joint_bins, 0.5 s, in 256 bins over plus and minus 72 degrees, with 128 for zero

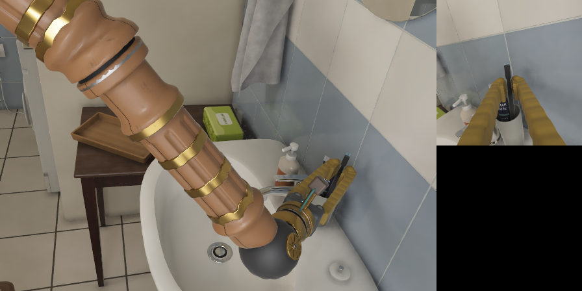R joints 20 42 99 109 64 -138, 1088 -102 996, 76 63 -14, 63 -77 -6, 11. Camera 620 -683 1539, 25 77 -59, 97 -24 9

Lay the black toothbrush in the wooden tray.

129 122 126 124 126 136 0
